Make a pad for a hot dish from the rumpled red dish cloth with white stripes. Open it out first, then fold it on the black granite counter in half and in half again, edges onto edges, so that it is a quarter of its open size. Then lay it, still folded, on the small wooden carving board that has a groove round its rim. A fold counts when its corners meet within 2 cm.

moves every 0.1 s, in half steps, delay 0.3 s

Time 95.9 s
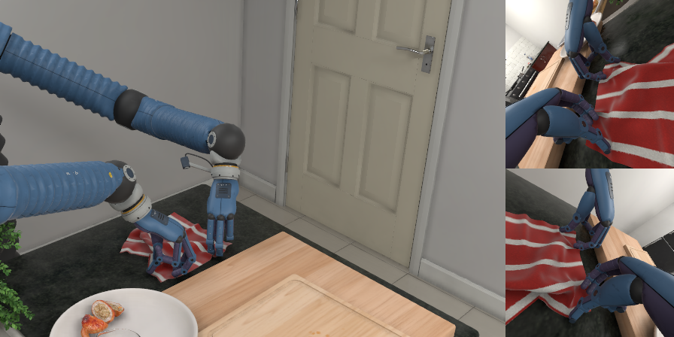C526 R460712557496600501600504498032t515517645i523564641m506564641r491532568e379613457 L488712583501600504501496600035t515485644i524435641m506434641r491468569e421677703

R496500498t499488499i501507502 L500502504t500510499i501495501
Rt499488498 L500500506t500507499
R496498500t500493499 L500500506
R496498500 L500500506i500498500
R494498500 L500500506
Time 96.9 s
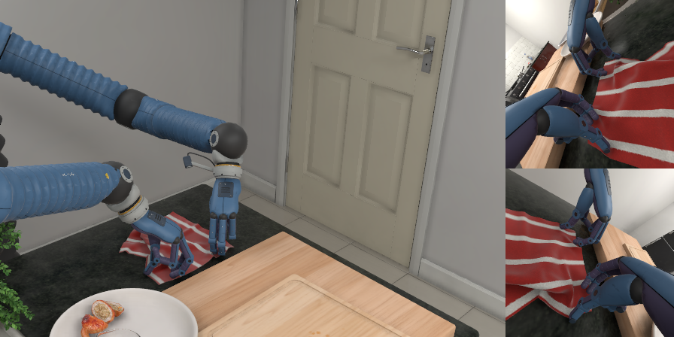C526 R459712555497600501600503498041t515512644i524568642m506567642r491532570e378613456 L489712584501600503502497600039t515486644i524432642m506433642r491468571e421677703

R488450507500478500500e483478491 L493452513500492500500t500497500i500501500
R487454509500466500500e481476491 L491454513500488500500t500497500
R487462513500454500500e481476491 L489464513500486500500
R487468513500446500500e479478488 L487470513500482500500
R487472513500442500500e483478491 L487476515500480500500
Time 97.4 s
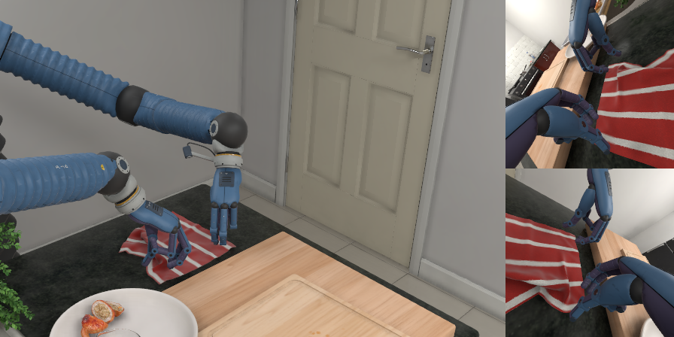C526 R457703556497600500599503510038t515515644i524568642m506567642r491532570e373608453 L489703586500600504497496600040t515486644i524431643m506432642r491468571e422674706

R485476513500440500500e490476497 L487478515500480500500
R487478515500438500500e496476500 L485482513500480500500
R487476515502438500500e502478506 L487478515500480500500
R487476515502440502500 L487478515500480500500
R485478515500440502500 L485480515500480500500
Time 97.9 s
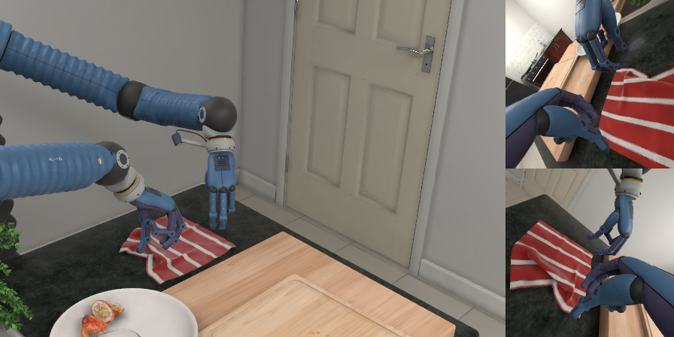C526 R454697558497600498585504553038t515515644i524568642m506567642r491532570e369603451 L486698589500600504482496598038t515485644i524432643m506432642r491468571e421673711

R487482515500440500500 L485484513500480500500
R485486515500440500500 L487486515500480500500e497498514
R485490513500440502500 L487488515500480500500e497498514
R485492515500438502500 L487490515500480500500
R487494515500438502500 L485492513500482500500
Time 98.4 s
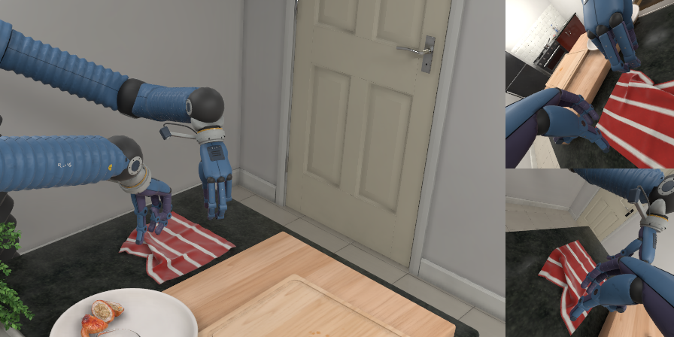C526 R451692562499600497544503590038t515515644i524568642m506567642r491532570e370600452 L483693593499600504464496593038t515485644i524432643m506432642r491468571e420674716

R485494515500440500500e534518520 L485492513500480500500
R485494515500440500500e540512527 L487492515500480500500
R485494513500440500500e542508531 L485490515500480500500
R487496513500440500500 L485492515500480500500
R487496513498444500500 L487492513500482500500
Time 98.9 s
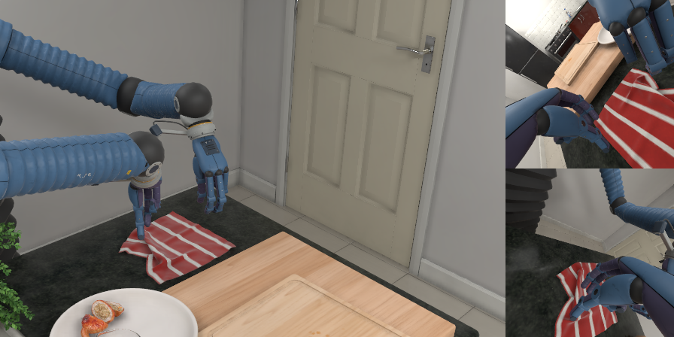C526 R447691565501600497484503599038t515515644i524568642m506567642r491532570e378605456 L480692596498600503446496584038t515485644i524432643m506432642r491468571e418674721

R489496511498450502500 L489492511500484500500
R491494509498462502500e532500526 L491492509500488498500
R492496507500474500500 L492494507500492500500
R494496504500484500500 L494496504500494500500
hold
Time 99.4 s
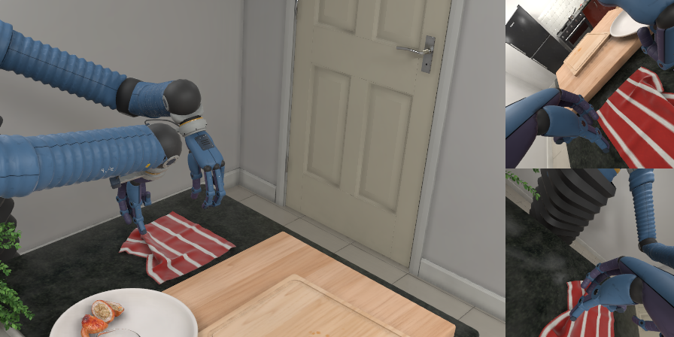C526 R445690568502600497441503581038t515515644i524568642m506567642r491532570e385607462 L477690599498600503434496575038t515485644i524432643m506432642r491468571e417675723

hold
R498496504
hold
L498496504
hold
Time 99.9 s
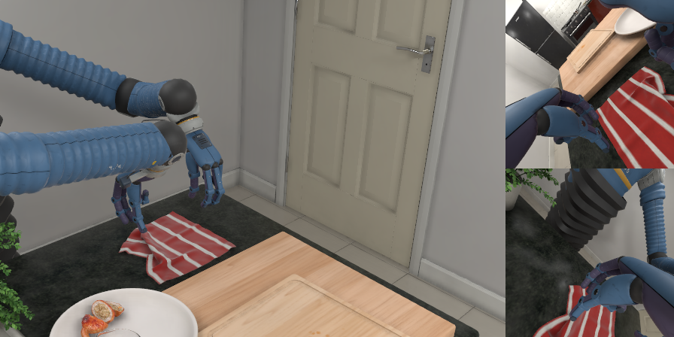C526 R444690569502600498431503572038t515515644i524568642m506567642r491532570e388607464 L476690600498600503430497571038t515485644i524432643m506432642r491468571e417676723

L498496504
hold
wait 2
R495506508498502498500 L496506502
R491518519498506498500 L494518504500498500500
R488536533500510500500 L494536504500496500500
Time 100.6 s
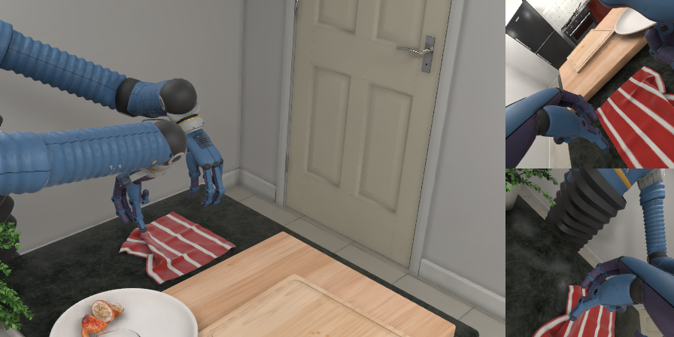C526 R444690569502600498431503572038t515515644i524568642m506567642r491532570e388607464 L476690600498600503430497571038t515485644i524432643m506432642r491468571e417676724

R485550543500514500500e521520516 L494550504500494500500
R483560545500516498500e524520520 L494560504500494500500
R485558543500514498500e524522520 L492560505500494500500
R486552531500510498500 L494554502500496500500
R491538519500506498500 L496538502
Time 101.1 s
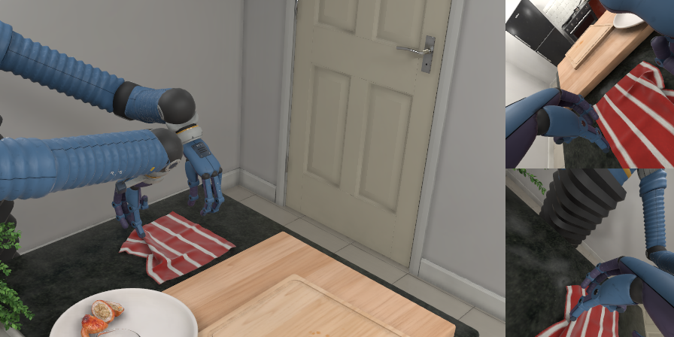C526 R441700576502600496437504578038t515515644i524568642m506567642r491532570e392610467 L475699600497600503428496569038t515485644i524432643m506432642r491468571e413681724

R495528508 L496526502500498500500
R496516502 L496516502
R498504502
L498500502
hold
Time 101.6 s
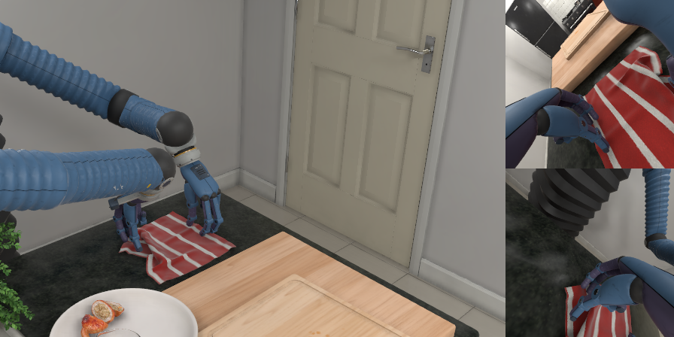C526 R440711581503600496442505582038t515515644i524568642m506567642r491532570e395615469 L475711601497600503426496567038t515485644i524432643m506432642r491468571e410686725

hold
R494498500500508500500
R488498501500516500500 Lt501500500
R480498502500526500500e485494485 Le502504496
R474498502500534500500e478488480 Li500499500
R470498502500536500500
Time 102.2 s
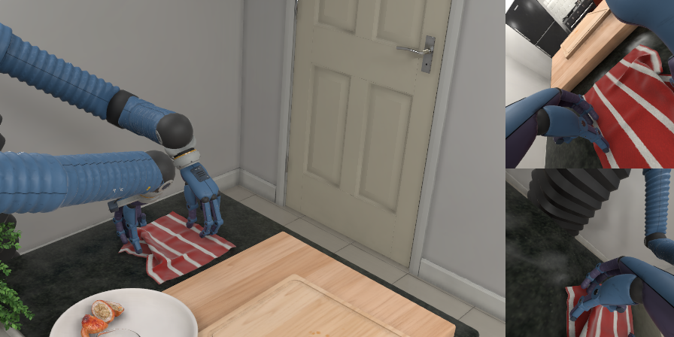C526 R439712581502600496446504584037t515515644i524567642m506567642r491532570e394615468 L475711601497600502426496567038t514485644i524433642m506432642r491468571e410686725

R470498504500534500500i501502501
R470498506500532500500
R473494508500528500500i500502501
R476484506500520500500i500502501e487480489
R482470503500512498500e487482491
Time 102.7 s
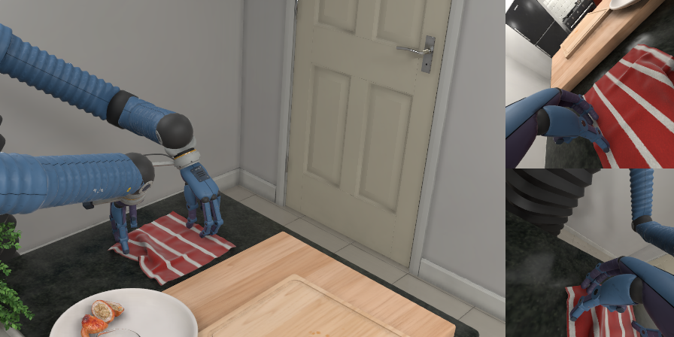C526 R433712582501600495470505595037t515515644i524567642m506567642r491532570e389612464 L475712601497600503426496567038t515485644i524432642m506432642r491468571e410686725

R492458499500500498500i500499500e487486491
R499454492500490500500i500499499e489490493
R513458483500476502500 Lt499500500
R522462474500462500500
R528464470500456500500
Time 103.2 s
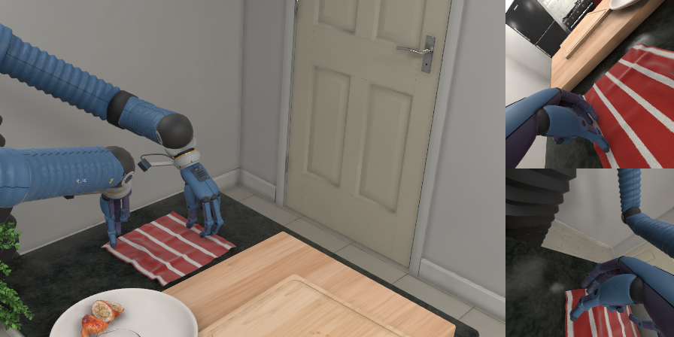C526 R428707582501600495484505599038t515515644i524569643m506567642r491532570e384608461 L475712601497600503426496567038t515485644i524432642m506432642r491468571e410686725

R530468468500454500500e515500513
R528468468498454500500 Li501499501
R526468470498456500500
R520476478498464502500
R515484485498476502500 Lt501500500
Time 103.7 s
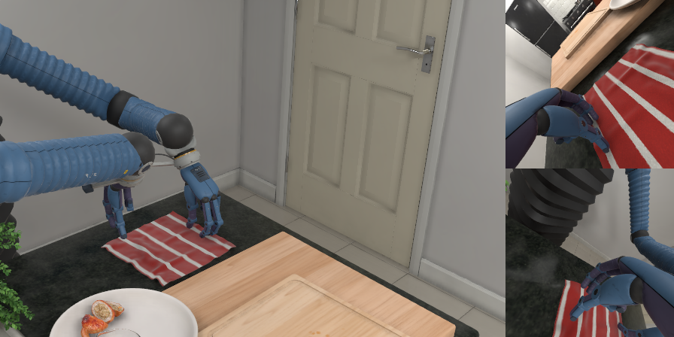C526 R434697575503600497453504588038t515515644i524568642m506567642r491532570e384608460 L475712601497600503426496567038t514485644i524432642m506432642r491468571e410686725

R508490493498488500500
Li500498500
hold
R498496502500500500500
Li500498501
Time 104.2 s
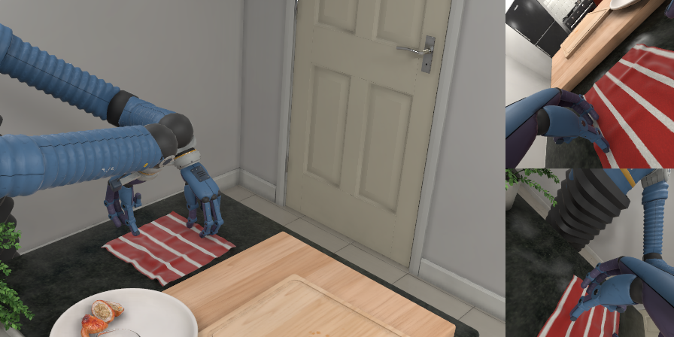C526 R440692569503600497431504572038t515515644i524568642m506567642r491532570e387607463 L475711601497600503426496567038t515485644i524433642m506432642r491468571e410686725

hold
R498500502
R502508500500498500500
R508520499e515508513
R516538499500494500500e519516515 Li500499500
R520550498500492500500e523524518
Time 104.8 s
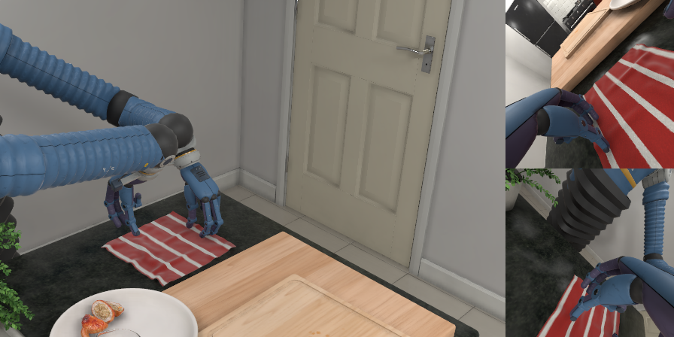C526 R440693569503600497430504571038t515515644i524568642m506567642r491532570e387608463 L475711601497600503426496567038t515485644i524432642m506432642r491468571e410686725

R516554499500494500500e519528515
R510548499e517524515 Lt499500500
R502542500
R500532502 Li499498501
R498520502
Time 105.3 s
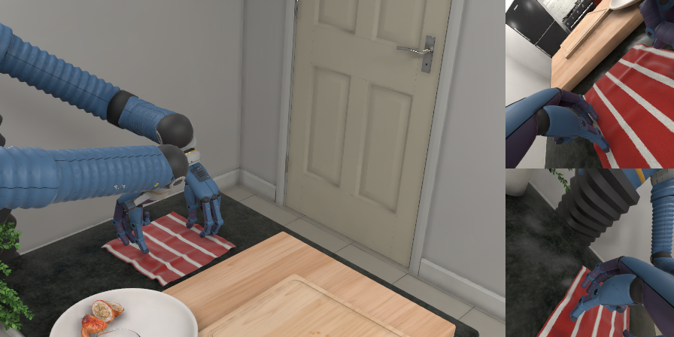C526 R444706568502600497427503568038t515515644i524568642m506567642r491532570e391612466 L475712601497600503426496567038t515485644i524432642m506432642r491468571e410686725

R498512502
R498504502 Li500499501
Li501499501
Lt501500500
hold
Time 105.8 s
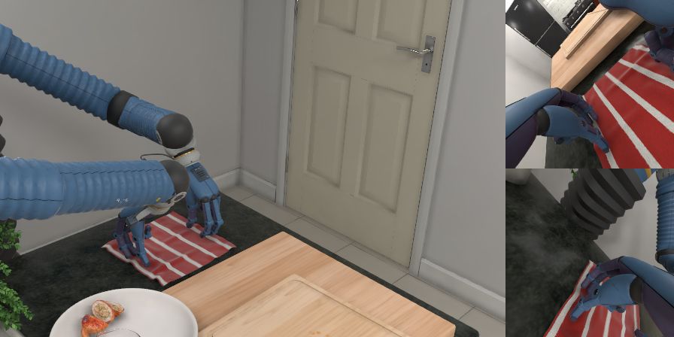C526 R444712568503600497427504568038t515515644i524568642m506567642r491532570e392615467 L475711601497600503426496567038t514485644i523432642m506432642r491468571e410686725

Rt500502500i500499500m500499500 Lt500498500i500502500m500501500
Rt500505500i500496500m500495500 Lt500495500i500506500m500505500
Lt500495500
Rt500505500i500496500m500495500 Lt500495500i500506500m500505500
Rt500505500i500496500m500495500 Lt500495500i500505500m500505500
Rt500505500m500495500 Lt500495500i500505500m500505500
Rt500505500i500496501m500495500 Lt500495500i500505500m500505500
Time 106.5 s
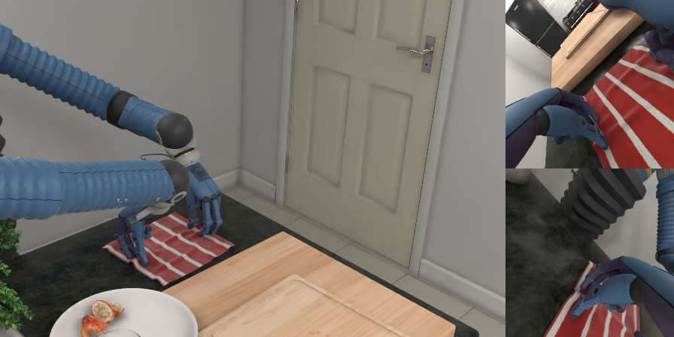C526 R445712568503600497427504568030t515518644i524564642m506563642r491532570e392615467 L475711601497600503426496567028t515481644i524438642m506437642r491468571e410686725

Rt500505500i500496501m500495500 Lt500495500i500505500m500505500
Rt500505500i500495500m500495500 Lt500495500i500505500m500505500
Rt500505500i500495500m500495500 Lt500495500i500505500m500505500
Rt500505500i500495500m500495500 Lt500495500i500506500m500505500
Rt500505500i500495500m500495500 Lt500495500i500506500m500505500
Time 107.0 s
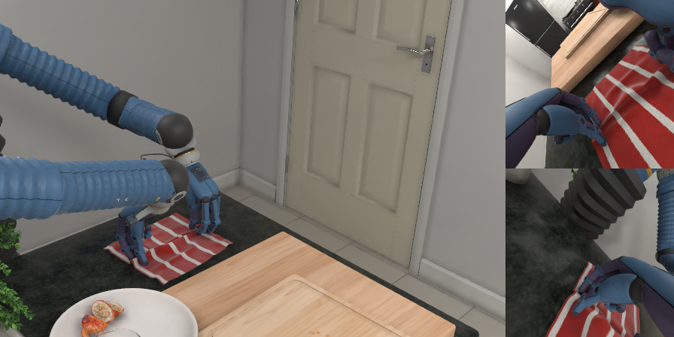C526 R445712568503600497427504568017t515524644i524557642m506554642r491532570e392615467 L475711601497600503426496567014t515475644i524446642m506446642r491468571e410686725

Rt500505500i500495500m500495500 Lt500495500i500506500m500505500
Rt501505500i500495500m500495500 Lt501495500i500506500m500505500
Rt501505500i500495500m500495500 Li500506500m500505500
Rt501505500i500495500m500495500 Lt501495500m500506500
Rt501505500i500495500
